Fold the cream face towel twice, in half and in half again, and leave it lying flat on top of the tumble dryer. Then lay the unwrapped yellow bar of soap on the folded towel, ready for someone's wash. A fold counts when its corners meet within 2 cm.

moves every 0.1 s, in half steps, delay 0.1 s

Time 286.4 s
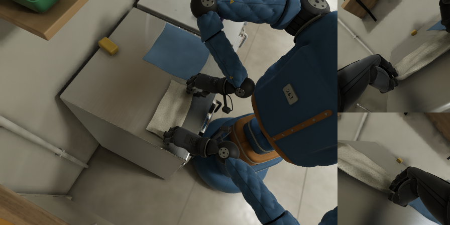C566 R545683351476596513416473547016t517530624i525563625m506563624r486562621e543610390 L524683302465593515585538463009t517464622i525439624m506439624r486439621e603634220

R506496499t500499500i500502500m500501500r500502500 L508496497t500505501i500497500m500498500r500497500
R506496497t500494500i501507500m500507500r499507500 L508496497t500507500i501493500m500493500r499493500
R506492497t500498500i500502500m500502500r500502500 L506492499t500501500i500498500m500498500r500498500
R500476502498496498500t500493500i501507500m500507500r499507500e501474514 L498478502499496494500t500506500i501493500m500493500r499493500
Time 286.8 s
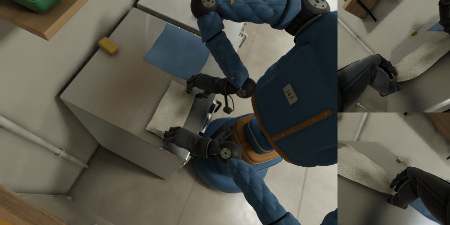C566 R546683351476596513416473547023t517527624i525567625m506566624r486567621e543609389 L525683301465593515585538463023t517473624i525434625m506434624r486434621e603634219

R489460511497490494500t500492500i501508500m500508500r499508500e506452541 L488460503495492487500t500509500i501491500m500491500r499491500
R475456526497488492500e513444572 L470452503494490485500e465452524
R466460541497488492500e522448595 L456458499494490483500
R461472548497486492500e531456606 L444470494496490483500
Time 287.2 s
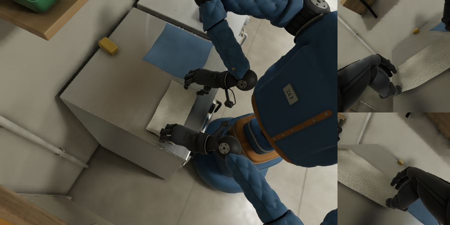C566 R543676353479597510412477542040t517519624i526575625m506575624r485576621e544601397 L521676301472595511589530467040t517482624i526425625m506425624r485424621e599627222

R461484550495486491500 L443478490496490485500
R465490545495488491500 L449488491494488485500
R474488535497488494500 L459486492495490487500
R488494519e525518551 L480492496497494494500e492492521
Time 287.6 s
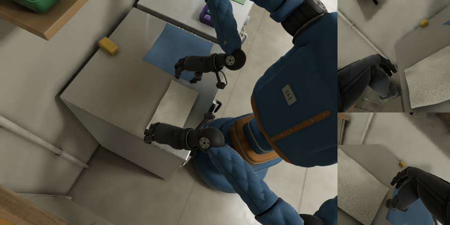C566 R534672364486599505407485533043t517517624i526577625m506577624r485577621e554594424 L508672299485599504595516474044t517483623i526423625m506423624r485423621e590618233

R497496506 Le497494514
L502498498500500500500
L502498498
hold
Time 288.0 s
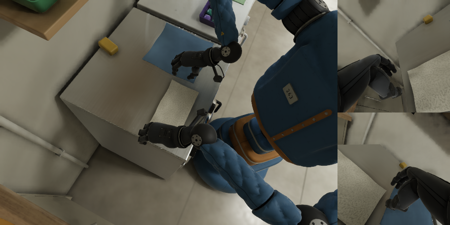C566 R533672366486599504406486531043t517517624i526577625m506577624r485577621e555596427 L507671299486599503596514475044t517483623i526423625m506423624r485423621e590617234

hold
hold
L504494498
hold
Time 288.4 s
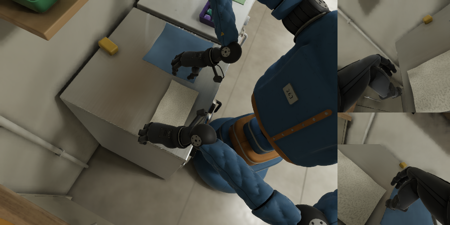C566 R533672366486599504406486531043t517517624i526577625m506577624r485577621e555596427 L507672299487599504596514475044t517483623i526423625m506423624r485423621e590617234

hold
hold
Le498490502
Le493468505
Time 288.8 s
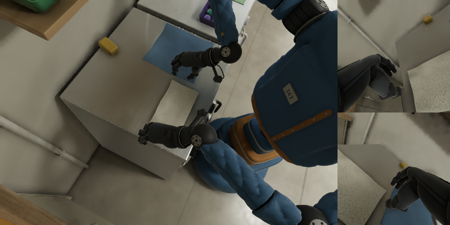C566 R533672366486599504406486531043t517517624i526577625m506577624r485577621e555596427 L507671299486599504596514475044t517484623i526423625m506423624r485423621e590616234

Le493454509
Le493450513
Le492450517
Le492452521
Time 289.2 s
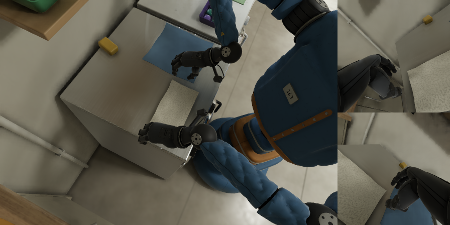C566 R533672366486599504406486531043t517517624i526577625m506577624r485577621e555596427 L507671299486599504596514475044t517484623i526423625m506423624r485423621e589608235

Le496454520
Lt500499500e495458524
R502498496500490498500e508514515 L503494488506498501500i500501500m500501500r500501500e499466512
R505498494500474498500e520528538 L505494472514498499500e507482487
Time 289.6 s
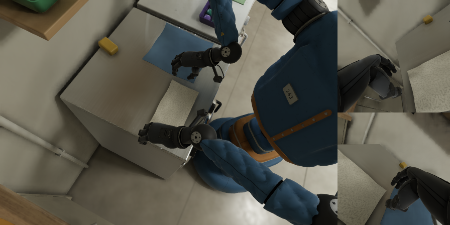C566 R533672366487599504405486528043t517517624i526577625m506577624r485577621e556597428 L507671298486599505596515476043t517483623i526423625m506423624r485423621e588596239

R507498495500464498500e533534552 L506494458518498500500
R507496493502462498500 L505492452520496500500
R505496490502462496500e532524540 L505492448522496500500
R505498490500462496500 L508496445522498500500
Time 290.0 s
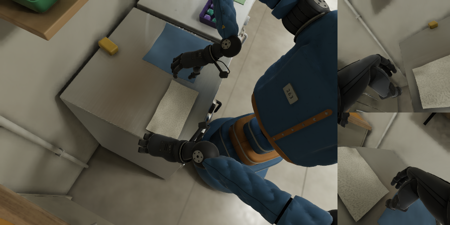C566 R533672364488599502401488504043t517517624i526577625m506577624r485577621e561601436 L507670291486598517596517480042t517483623i526424625m506424624r485424621e591596232

R505498492500462498500 L510498443520498500500
R505496492500462498500 L512500443520498500500
R507498493500462498500 L516506443520498500500
R505498492500462498500 L520510446520498498500
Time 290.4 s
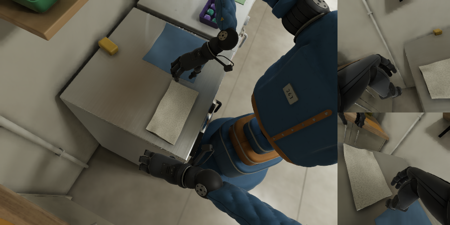C566 R534672362490600499404490472043t517517624i526577625m506577624r485577621e570605445 L509671277486593534597520485042t517483623i526424625m506424624r485424621e599599219

R505498490500462496500 L521516450520496498500e509476491
R505498490502462496500e520506516 L521516452520496500500e504468504
R505498492502462498500 L527522453520496500500e502484500
R507498493500462498500 L531528455520498500500e512510483
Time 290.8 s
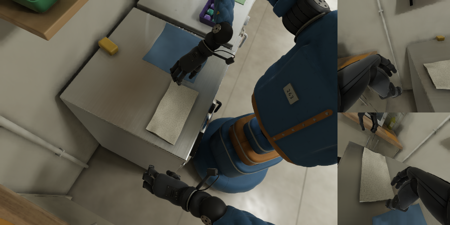C566 R535673361493600499414493449043t517517624i526577625m506577624r485577621e574605448 L512674268485588546597522489042t517483623i526424625m506424624r485424621e601595217

R505494490500462498500 L531524457520498500500e517526474
R505498492502462496500 L532528459520498498500e521534470
R505498492502462496500 L526524463520496500500
R505498492500462498500e498504500 L524522466520496500500e514538479
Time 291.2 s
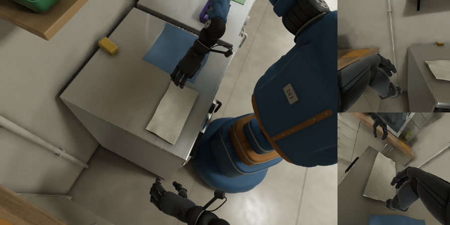C566 R536673359496600498435496424043t517517624i526577625m506577624r485577621e576605450 L519680258484578560597523496042t517483623i526424625m506424624r485424621e606601210

R505498494500462498500e496504498 L521518470520498500500e514540481
R504498496500462496500 L519516474520498500500e512540485
R503496494500472498500 L512510481516498500500e509530491
R502496496500486500500 Le502516498
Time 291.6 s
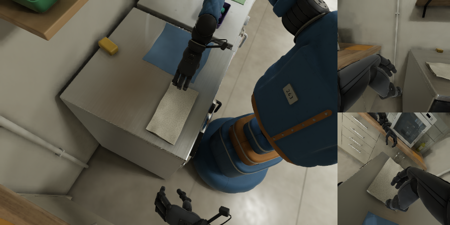C566 R536673357499600497456497410043t517517624i526577625m506577624r485577621e576605450 L522684253484569570597523501042t517483623i526424625m506424624r485424621e610608206

hold
hold
hold
hold
R502498500
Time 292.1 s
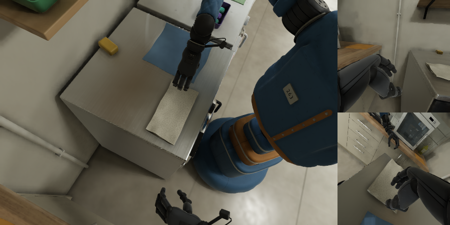C566 R536673357499600497458497409043t517517624i526577625m506577624r485577621e576605450 L522684253484569571597523501042t517483623i526424625m506424624r485424621e610609205

R502500502 L502500502
hold
L502498502
hold
hold
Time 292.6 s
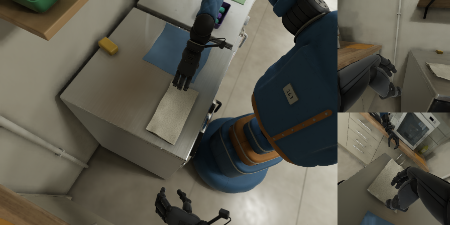C566 R536673358499600497458497409043t517517624i526577625m506577624r485577621e576605450 L522684253484569571597522501042t517483623i526424625m506424624r485424621e610609206

R496514485
R489530475
R487542472502500500500
R490542479
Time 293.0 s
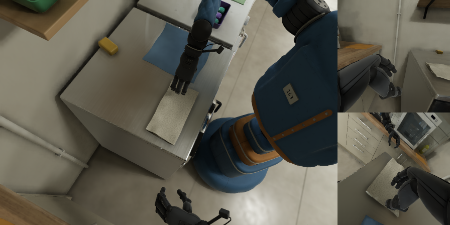C566 R534679354499600498458497409043t517517624i526577625m506577624r485577621e570605445 L522684253484569571597523501042t517483623i526424625m506424624r485424621e610609206

R497538488
R500532496t500502500i500498500m500498500r500497500
R500518498t500505500m500499500r501494500
R498504496t500504500i500498500m500499500r500498500
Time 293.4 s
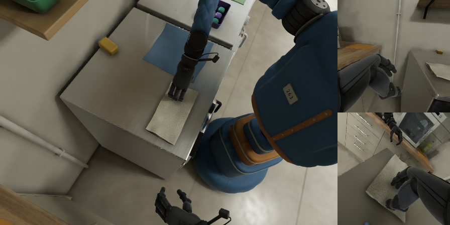C566 R533685352499600497458497409042t517517624i526575625m506575624r485575621e567607442 L522684253484569570597523501042t517483623i526424625m506424624r485424621e610609206

R498506496t500505499i500498499r500496500
R498506496t501517496i499490498m500495499r500496500
R500504496t503528492i499484496m500492498
R500504496t503531490i499483496m500491498r500497500
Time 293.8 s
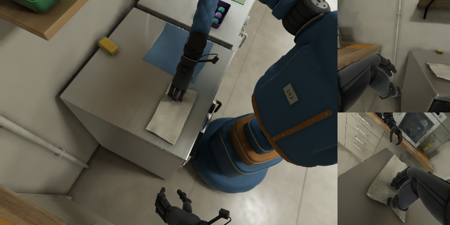C566 R532685350499600498458497409020t517532621i525566623m506570623r485570621e565607441 L522684253484569571597523501042t517483623i526424625m506424624r485424621e610609206

R500502496t503522492i499486497m500492499r500496500
R500500496t502513495i499490497m500493499r500495500
R500500496t502513495i499489497m500493499r500495500
R500502496t502515494i499487496m500494499r500495500
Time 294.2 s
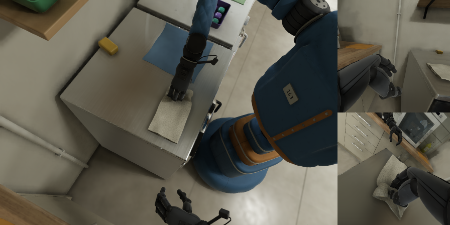C566 R531686349498600497458497409001t518544618i525561622m506562622r486564621e564607440 L522684253484569571597523501042t517483623i526424625m506424624r485424621e610609206

R500502496i499486496m500494499r500496500
R500500496t502516493i499485496m500494499r500496500
R500502496t502517492i499485495m500494499r500497500
R501502494t502518491i499484494m500494498r500497500
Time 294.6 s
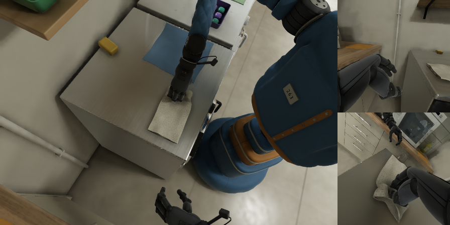C566 R531686348498600497458497409000t518543619i525559623m506560623r486559621e564607439 L522684253484569571597523501042t517483623i526424625m506424624r485424621e610609206

R501502494t502520491m500493498r500497500
R500502496i499484494
hold
Ri499483494r500499500
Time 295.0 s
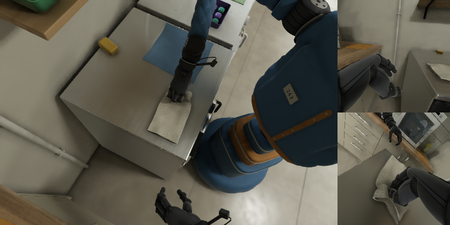C566 R531685347498600497458497409000t518543620i525560624m506559623r487556621e563607438 L522684253484569571597523501042t517483623i526424625m506424624r485424621e610609206

Rt503521490i499482493m500493497
hold
Rm500492497r500499500
hold
R502502500
R502494500
R502484500
R502476500i498481493
R502472498t503522490r500499500
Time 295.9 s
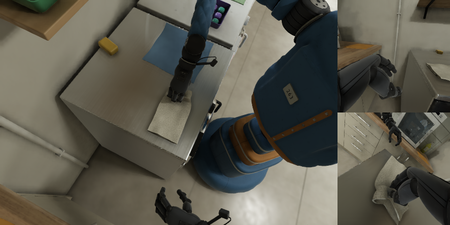C566 R530684347499600498458497409000t518544620i525560624m506559624r487555621e563606439 L522685253484569571597522501042t517483623i526424625m506424624r485424621e610609206

R502480498t503522489
Rt503523489i498480492m500491496r500499500
R502496500r500499500
Rr500499500
Rt503524488m500490496r500499500
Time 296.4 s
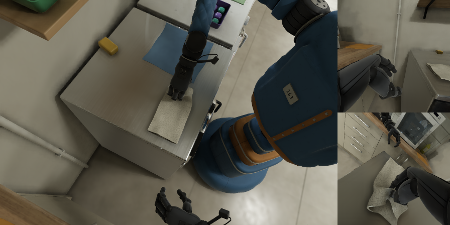C566 R530681347499600498458497409000t518544621i525560625m506558624r487553621e563605439 L522684253484569571597523501042t517483623i526424625m506424624r485424621e610609206

Rr500499500
R504498504
R505500513i498479491r500499500
R506500517
R508500517
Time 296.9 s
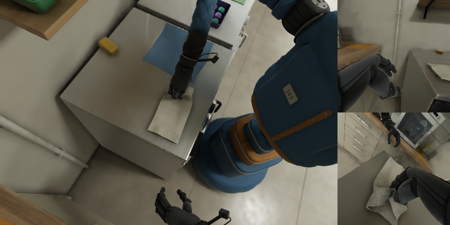C566 R531681349499600498458497409000t518544621i525560625m506558625r487552621e565606441 L522684253484569571597523501042t517483623i526424625m506424624r485424621e610609206

R506500515t503521490i498480492m500491496
R507500511t501510496i499487496m500495498r500503500
R505500507t500494502i500498499m500501500r499508500
R505500507t499489503i500502500m500503500r499508500
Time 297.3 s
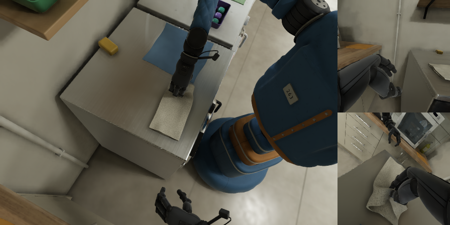C566 R532681351499600498458497409000t518542622i525559625m506558625r487555621e567606443 L522684253484569571597523501042t517483623i526424625m506424624r485424621e610609206

R505498507t499487502i500503499m500505499r499508500
R505498507t499487501i501506499m500506499r499506500
R505500507t500494500i500504500m500503500
R505500507t500495500i501505501m500505501r500505500
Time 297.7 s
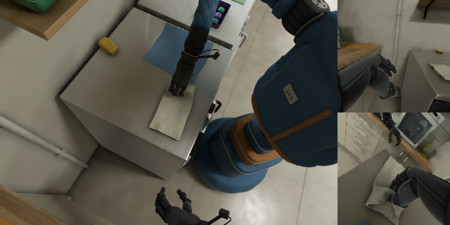C566 R532682353499600498458497409020t516528624i525564624m506564624r486564621e568606444 L522684253484569571597523501042t517483623i526424625m506424624r485424621e610609206

R505500507i500504501m500504501r500505500
R505498507t500495500i501505500m500506500r499506500
R506488505t500497500
R504472500t500492500i501508500m500508500r499508500
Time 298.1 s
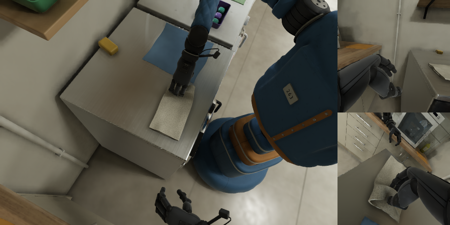C566 R533682354499600498458497409028t517525624i525569625m506569625r485569621e569607445 L522684253484569571597523501042t517483623i526424625m506424624r485424621e610609206

R499460488498500500500t500488500i501512500m500512500r499512500e494480495
R493458471t500484500i502516500m500516500r499514501
R487470456500500502500t500482500i502517500m500517500r499516500
R482488444500500502500t500483500i501516500m500516500r499515500
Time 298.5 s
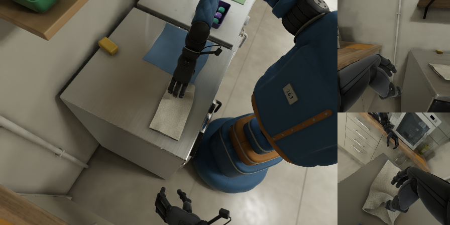C566 R531674349498600497458496409062t517508624i527586625m506587625r484586621e566603442 L522684253484569571597523501042t517483623i526424625m506424624r485424621e610609206

R482498440t500489500m500510500r499511500
R484500444498500500500
R487498452r500502500
R490500461498500502500
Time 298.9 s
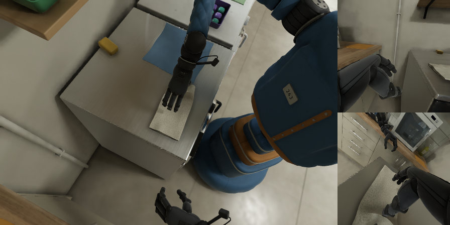C566 R527674337499600496458496409083t516497624i528596625m506596625r483596621e558602432 L522684253484569571597523501042t517483623i526424625m506424624r485424621e610609206

R493498473
R497498488
hold
hold
